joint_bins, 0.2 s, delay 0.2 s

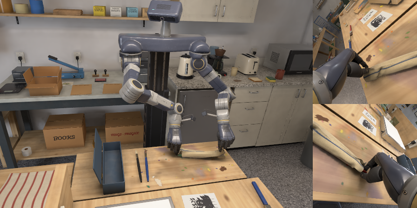R joints 2 77 -124 95 37 -78 128, 418 3 15, 0 0 -100, 98 -21 0, 0, tips 15 38 125, 17 52 126, 6 44 66, -10 40 59, -22 40 54. L joints 68 45 -91 104 28 -66 29, 494 218 71, 0 0 -100, -100 10 0, 0, tips 14 -39 125, 17 -52 126, 6 -45 63, -10 -43 56, -22 -42 51. Torso joints 665. Base. Camera 1336 -342 777, -87 21 -44, 21 98 5

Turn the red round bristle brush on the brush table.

128 128 128 128 128 128 128 33 128 126 128 128 131 127 128 128 131 128 128 129 128 128 129 128 128 128 128 128 128 128 0 128 128 128 128 128 128 128 128 128 128 128 128 128 128 128 128 128 128 128
